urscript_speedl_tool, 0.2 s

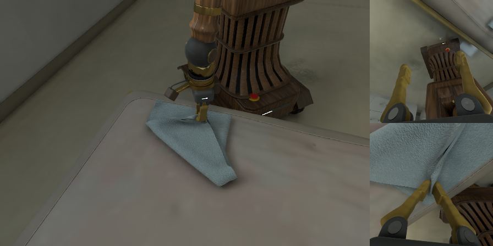R 19 514 476, 0 100 0, -17 0 99, 4. L 456 196 636, 0 100 0, -91 0 -42, 100. Camera 567, -4 75 66, 100 5 0

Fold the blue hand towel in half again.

speedl(in_tool([0.027, 0.085, 0.002, -0.03, -0.01, -0.72]), a=5) # right
rq_move(252) # right
speedl(in_tool([0.000, 0.000, 0.000, 0.00, 0.00, 0.00]), a=5) # left
rq_move(0) # left
